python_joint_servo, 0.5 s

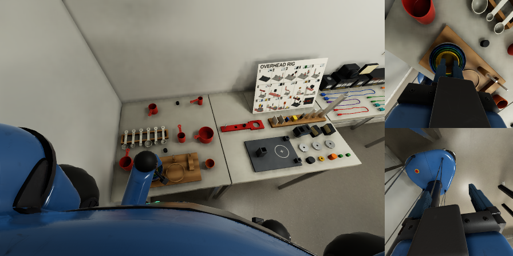R joints 0 -55 144 0 -89 0, 123 -215 54, 0 0 -100, 0 -100 0, 94. L joints -3 -30 140 -12 -100 50, 282 250 84, 17 20 -97, 76 -64 0, 18. Torso joints 716. Base. Head 12 58. Camera 97 14 808, 52 11 -85, 21 -98 0
right.servo_j([-0.008, -0.954, 2.508, 0.000, -1.554, 0.008])
right.gripper.move(0.094)
left.servo_j([-0.056, -0.516, 2.436, -0.211, -1.754, 0.871])
left.gripper.move(0.018)
torso.move(0.716)
base.move(0.000, 0.000, 0.000)
head.move(0.209, 1.011)

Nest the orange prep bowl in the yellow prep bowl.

right.servo_j([-0.005, -0.955, 2.508, 0.000, -1.553, 0.005])
left.servo_j([-0.332, -0.405, 2.444, -0.207, -1.889, 0.860])
left.gripper.move(0.000)
